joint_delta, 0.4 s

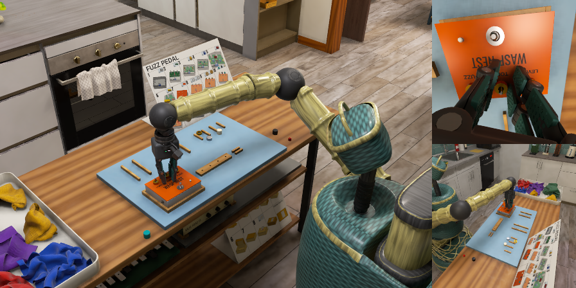R joints 122 3 84 86 -58 -89 -79, 623 255 85, 1 0 -100, 36 93 0, 22. Torso joints 281. Base. Camera -418 999 1080, 60 -56 -57, -68 -73 0

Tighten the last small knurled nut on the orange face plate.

R500500500500500500500512 B500500500
